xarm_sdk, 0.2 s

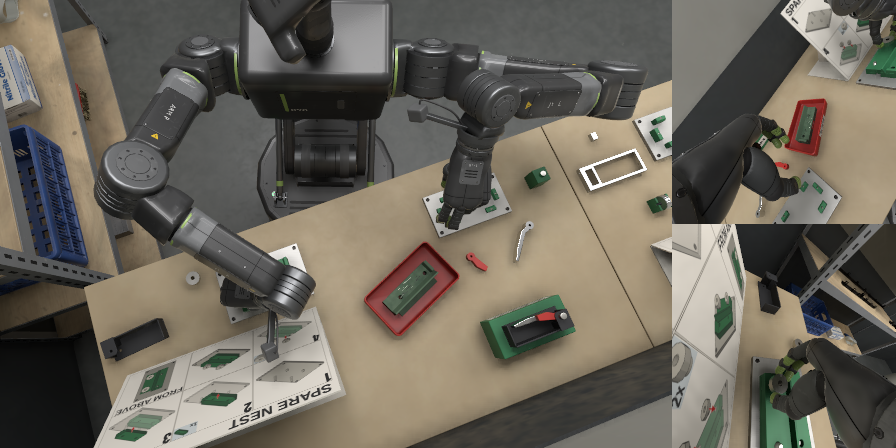R 510 -138 54, -1 0 -100, -13 -99 0, 24, tips 15 25 124, 24 65 126, 6 63 126, -10 43 56, -22 42 51. L 330 247 192, 0 0 -100, -100 8 0, 52, tips 15 -13 124, 23 -80 125, 6 -81 125, -10 -41 66, -21 -39 59. Base. Camera 574 45 1009, -23 0 -97, -1 100 0
right.set_servo_cartesian([509.5, -138.2, 53.9, 179.9, 0.3, -7.5])
right.set_gripper_position(214)
right.move_thumb(14.7, 24.5, 124.5)
right.move_index(24.1, 64.6, 125.7)
right.move_middle(5.7, 62.8, 125.8)
right.move_ring(-10.5, 43.1, 55.7)
right.move_little(-22.1, 42.3, 50.8)
left.set_servo_cartesian([330.4, 246.6, 191.6, 179.9, -0.1, -94.3])
left.set_gripper_position(460)
left.move_thumb(15.2, -13.3, 124.4)
left.move_index(23.2, -80.1, 125.4)
left.move_middle(6.3, -80.5, 125.1)
left.move_ring(-10.3, -40.6, 66.4)
left.move_little(-21.4, -38.8, 59.3)
base.move(0.0, 0.0, 0.0)

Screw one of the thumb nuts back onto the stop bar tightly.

right.set_servo_cartesian([509.6, -137.8, 53.8, 180.0, 0.3, -7.5])
right.set_gripper_position(257)
right.move_thumb(14.7, 21.5, 124.5)
right.move_index(24.1, 68.1, 125.7)
right.move_middle(5.7, 65.8, 125.8)
right.move_ring(-10.7, 43.3, 55.4)
right.move_little(-21.5, 41.8, 50.9)
left.set_servo_cartesian([330.6, 246.5, 191.7, 179.9, -0.1, -94.3])
left.set_gripper_position(457)
left.move_thumb(15.2, -12.7, 124.4)
left.move_index(23.3, -80.4, 125.4)
left.move_middle(6.3, -80.7, 125.6)
left.move_ring(-10.3, -40.6, 66.5)
left.move_little(-21.2, -38.8, 59.3)
base.move(-0.1, 0.1, 0.0)
